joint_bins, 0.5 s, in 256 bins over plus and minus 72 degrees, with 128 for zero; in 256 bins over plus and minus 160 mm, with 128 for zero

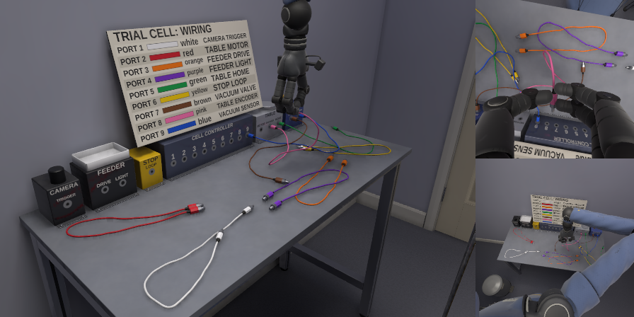R joints 108 71 -119 124 -80 -3 67, 556 -474 184, -2 -5 -100, 27 96 -5, 2, tips 0 -15 159, 15 8 161, -15 12 161. Torso joints 790. Camera 330 552 505, 33 -85 -41, -93 -36 0

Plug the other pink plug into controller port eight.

113 108 122 99 133 122 129 0 128 130 127 128 126 127 128 126 127 130
